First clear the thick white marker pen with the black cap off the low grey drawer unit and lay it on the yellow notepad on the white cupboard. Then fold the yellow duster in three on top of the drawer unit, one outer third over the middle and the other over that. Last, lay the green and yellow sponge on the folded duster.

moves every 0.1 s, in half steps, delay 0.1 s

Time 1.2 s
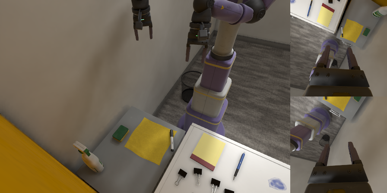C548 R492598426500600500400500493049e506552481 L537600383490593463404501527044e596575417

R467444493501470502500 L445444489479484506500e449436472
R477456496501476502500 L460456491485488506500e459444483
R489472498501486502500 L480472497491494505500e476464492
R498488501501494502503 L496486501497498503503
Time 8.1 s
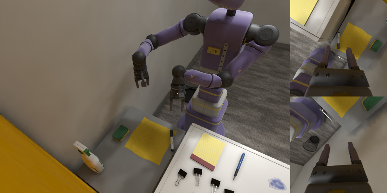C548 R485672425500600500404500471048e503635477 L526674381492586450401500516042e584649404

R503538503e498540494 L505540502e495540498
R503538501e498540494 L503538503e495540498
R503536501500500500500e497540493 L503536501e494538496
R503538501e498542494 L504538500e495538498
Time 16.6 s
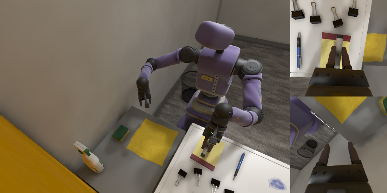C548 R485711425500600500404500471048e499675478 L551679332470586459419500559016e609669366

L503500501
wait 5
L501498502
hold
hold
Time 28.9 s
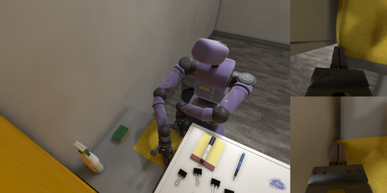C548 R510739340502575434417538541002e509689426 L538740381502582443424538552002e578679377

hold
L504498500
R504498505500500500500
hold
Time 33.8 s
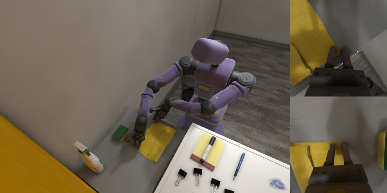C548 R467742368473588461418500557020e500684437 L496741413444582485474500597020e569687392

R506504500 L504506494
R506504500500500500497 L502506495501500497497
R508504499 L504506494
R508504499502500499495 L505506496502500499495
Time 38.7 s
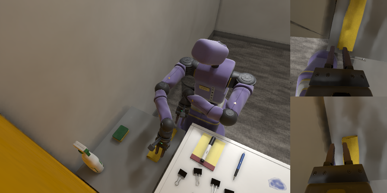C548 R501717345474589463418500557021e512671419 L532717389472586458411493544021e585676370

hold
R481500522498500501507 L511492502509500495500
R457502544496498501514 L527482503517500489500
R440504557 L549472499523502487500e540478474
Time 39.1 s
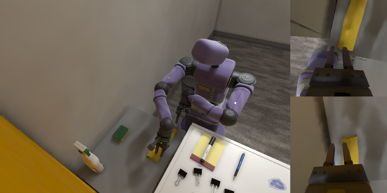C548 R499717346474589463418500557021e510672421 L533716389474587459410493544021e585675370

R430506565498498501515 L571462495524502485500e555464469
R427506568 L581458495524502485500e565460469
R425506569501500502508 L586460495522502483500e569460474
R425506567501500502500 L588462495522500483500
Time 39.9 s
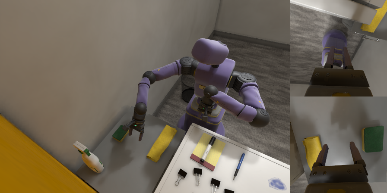C548 R466721374474588459417501555057e494674448 L564701387494600492411498545021e612665360

R428508565499500503504 L516500503508498493500
R438510557 L509502501505498496500
R452510548499500503500
R470508533497500503500e499502503
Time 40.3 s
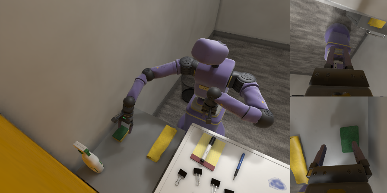C548 R450723388473587458416500555068e493676456 L568701387500600500410500544021e615666359

R482506522
hold
R501500504
hold
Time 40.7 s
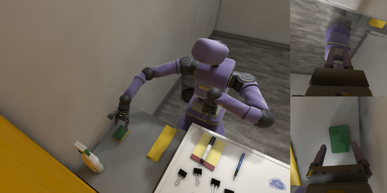C548 R444725393472586457416500555068e493676458 L568701387500600500410500544021e616666359

hold
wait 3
R506498500
hold
R504496500500498500500
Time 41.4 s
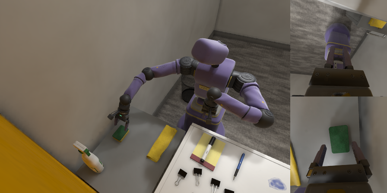C548 R444725393472586457416500555068e493677458 L568701387500600500410500544021e615666359

hold
hold
R499524496
R492550490499502503500
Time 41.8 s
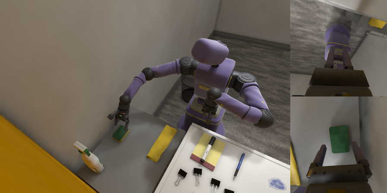C548 R444726393472586457416500554068e493677458 L568701387500600500410500544021e615666359

R494556489
R496548491
R497536493500500500500
R500524496
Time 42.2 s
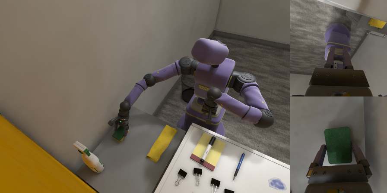C548 R442738390471586457416500555068e495683451 L568701387500600500410500544021e615666359

R504512500
hold
hold
R506496504500500500474
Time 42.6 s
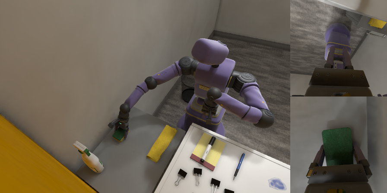C548 R442741390472586457416500555068e496685447 L568701387500600500410500544021e615666359

hold
R507496502
hold
hold
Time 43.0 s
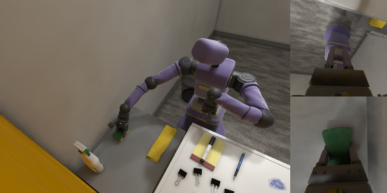C548 R441741390472586457416500555046e496685447 L568701387500600500410500544021e615666359

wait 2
R508484504500500500496
R506468504
R505444502
R507430502
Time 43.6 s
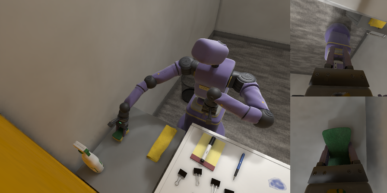C548 R441738390472586457416500555045e495683448 L568701387500600500410500544021e615666359

R506432504
R505444502
R505466502
R505488502
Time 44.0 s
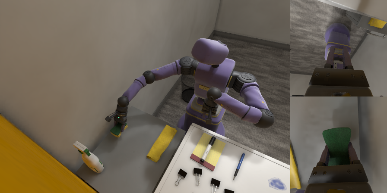C548 R442724390472586457416500555044e493677452 L568701387500600500410500544021e615666359

hold
hold
hold
hold
R531496491
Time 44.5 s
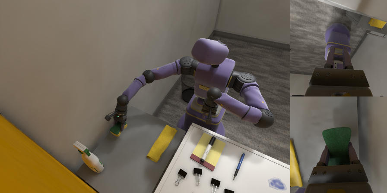C548 R442723390472586457416500555044e493677452 L568701387500600500410500544021e615666359

R559494480501502502500e497490514
R577496477e497488514
R586500478e498494507
R590500479
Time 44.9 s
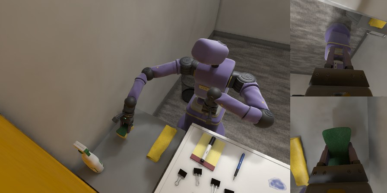C548 R454722385470585457417499556044e493675456 L568701387500600500410500544021e615666359

R590502479
R588502480
R588504480
R588504480
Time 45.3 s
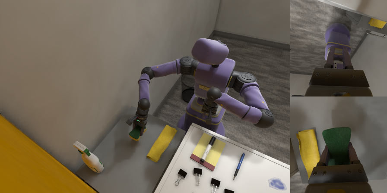C548 R473723380470585457417499556044e493674457 L568701387500600500410500544021e615666359

R590504479e506502464
R588506480e507500461
R587508482
R579508483
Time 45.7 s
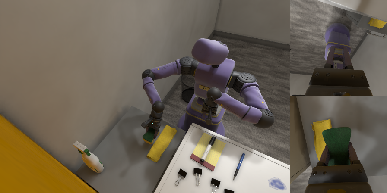C548 R492724376470585457417499556044e493675451 L568701387500600500410500544021e615666359

R568508487
R548508492
R530508495
R515506499
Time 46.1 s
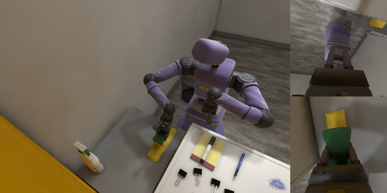C548 R505727373471585457417499555044e496677444 L568701387500600500410500544021e615666359

R507502502
hold
R501498502
hold
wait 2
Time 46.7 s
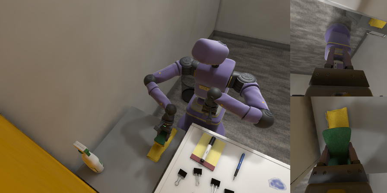C548 R506727373471586457417499555044e496677443 L568701387500600500410500544021e615666359

hold
R501500502
R499500503
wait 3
R503522501499502498500
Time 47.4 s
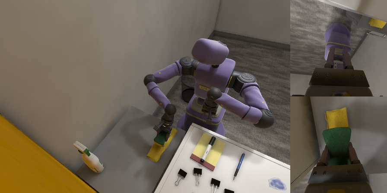C548 R506728373471586457417499555044e496678443 L568701387500600500410500544021e615666359

R503544501
R501544502
R501534502
R503520501
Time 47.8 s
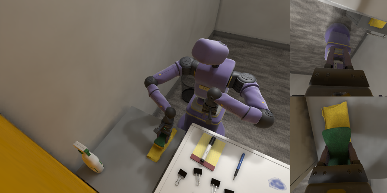C548 R506735373471586458417500556044e497682443 L568701387500600500410500544021e615666359

R503512501
hold
R501500504
hold
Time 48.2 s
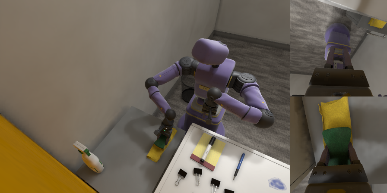C548 R506739373471586457417500556044e497683442 L568701387500600500410500544021e615666359

hold
R503498501500500500524
hold
hold
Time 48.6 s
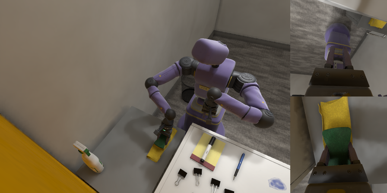C548 R506739373471586457417500556052e497683443 L568701387500600500410500544021e615666359

hold
R503498503
R509494514e498494501
R519490527e495492508
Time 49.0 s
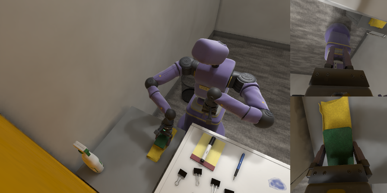C548 R506739373471586457417500556068e497683443 L568701387500600500410500544021e615666359

R528488541e494496517
R534488549e493498522
R532486550
R527480543
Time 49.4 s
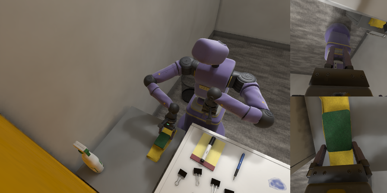C548 R513736382471586457417501556068e495682447 L568701387500600500410500544021e615666359

R517460534
R505438530
R492426529
R483422530
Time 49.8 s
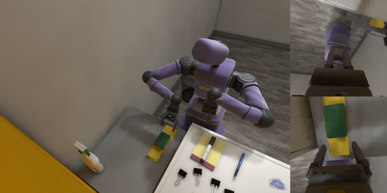C548 R515725390472586457417501556068e494678452 L568701387500600500410500544021e615666359

R480434527
R482450520
R489472511
hold
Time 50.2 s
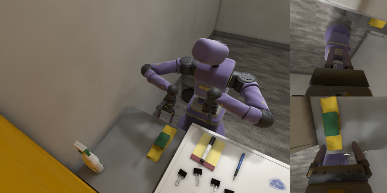C548 R511713395472586457417501556068e492672460 L568701387500600500410500544021e615666359

R501498502
hold
hold
hold
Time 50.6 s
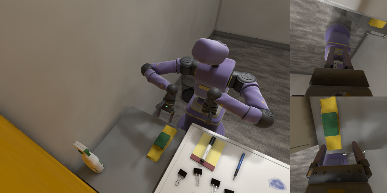C548 R511713395471586457417500556068e492671461 L568701387500600500410500544021e615666359

hold
hold
hold
hold
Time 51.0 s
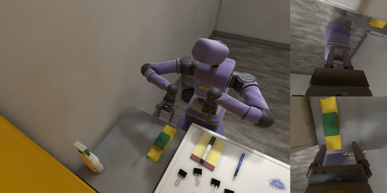C548 R511713395471586457417500556068e492671461 L568701387500600500410500544021e615666359

done
